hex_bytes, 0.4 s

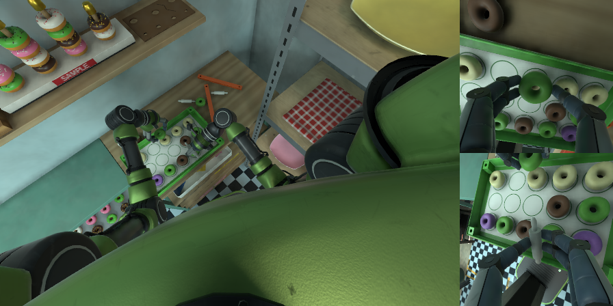R -169 758 284, -54 84 2, 48 29 83, 11, tips 0 -15 144, 12 13 146, -12 14 146. L -331 779 371, 0 100 -1, 65 1 76, 46, tips 0 31 145, 12 -31 146, -12 -32 146. Base. Camera 848, 0 94 33, 100 0 0

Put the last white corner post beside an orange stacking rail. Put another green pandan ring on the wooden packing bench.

7E9B3074E699598A37FFF80080080080080080080080080095AB118047FE80E8BCC1E800800800800800800800800800800800800
